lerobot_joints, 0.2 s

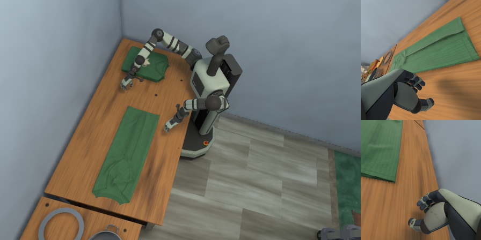R joints 120 41 50 95 50 -1 -44, 557 -249 94, -19 -3 -98, 98 11 -19, 31, tips 13 18 104, 17 62 105, 4 62 105, -10 63 102. L joints 149 19 28 140 37 14 12, 398 172 111, -13 0 -99, -99 -7 13, 32, tips 13 -18 105, 18 -62 105, 3 -62 105, -10 -63 102. Torso joints 683. Base. Camera 890 818 1693, -32 -37 -87, -90 41 16
{"right_j1.pos": 119.5, "right_j2.pos": 41.4, "right_j3.pos": 50.3, "right_j4.pos": 94.6, "right_j5.pos": 50.5, "right_j6.pos": -1.4, "right_j7.pos": -43.7, "right_grip.pos": 39, "right_thumb_x.pos": 12.6, "right_thumb_y.pos": 18.2, "right_thumb_z.pos": 104.1, "right_index_x.pos": 17.4, "right_index_y.pos": 62.2, "right_index_z.pos": 104.9, "right_middle_x.pos": 3.6, "right_middle_y.pos": 62.2, "right_middle_z.pos": 105.2, "right_ring_x.pos": -10.4, "right_ring_y.pos": 63.2, "right_ring_z.pos": 102.3, "left_j1.pos": 148.6, "left_j2.pos": 18.8, "left_j3.pos": 28.5, "left_j4.pos": 140.3, "left_j5.pos": 37.3, "left_j6.pos": 13.8, "left_j7.pos": 12.2, "left_grip.pos": 40, "left_thumb_x.pos": 13.0, "left_thumb_y.pos": -17.6, "left_thumb_z.pos": 104.7, "left_index_x.pos": 17.8, "left_index_y.pos": -62.1, "left_index_z.pos": 105.5, "left_middle_x.pos": 3.4, "left_middle_y.pos": -62.5, "left_middle_z.pos": 105.5, "left_ring_x.pos": -10.4, "left_ring_y.pos": -63.3, "left_ring_z.pos": 102.0, "t1.pos": 683.3, "forward.pos": 0.0, "left.pos": 0.0, "turn_left.pos": 0.0}

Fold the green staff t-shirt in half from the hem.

{"right_j1.pos": 118.5, "right_j2.pos": 40.4, "right_j3.pos": 50.6, "right_j4.pos": 95.3, "right_j5.pos": 46.7, "right_j6.pos": -1.5, "right_j7.pos": -47.8, "right_grip.pos": 40, "right_thumb_x.pos": 12.7, "right_thumb_y.pos": 16.8, "right_thumb_z.pos": 104.9, "right_index_x.pos": 17.4, "right_index_y.pos": 62.0, "right_index_z.pos": 105.6, "right_middle_x.pos": 3.5, "right_middle_y.pos": 62.2, "right_middle_z.pos": 105.4, "right_ring_x.pos": -10.4, "right_ring_y.pos": 63.0, "right_ring_z.pos": 102.2, "left_j1.pos": 146.2, "left_j2.pos": 10.5, "left_j3.pos": 32.5, "left_j4.pos": 138.3, "left_j5.pos": 39.4, "left_j6.pos": 13.8, "left_j7.pos": 24.2, "left_grip.pos": 41, "left_thumb_x.pos": 13.0, "left_thumb_y.pos": -16.4, "left_thumb_z.pos": 104.9, "left_index_x.pos": 17.8, "left_index_y.pos": -62.5, "left_index_z.pos": 105.5, "left_middle_x.pos": 3.4, "left_middle_y.pos": -62.3, "left_middle_z.pos": 105.5, "left_ring_x.pos": -10.4, "left_ring_y.pos": -62.9, "left_ring_z.pos": 102.0, "t1.pos": 683.3, "forward.pos": 0.1, "left.pos": -0.3, "turn_left.pos": 0.0}
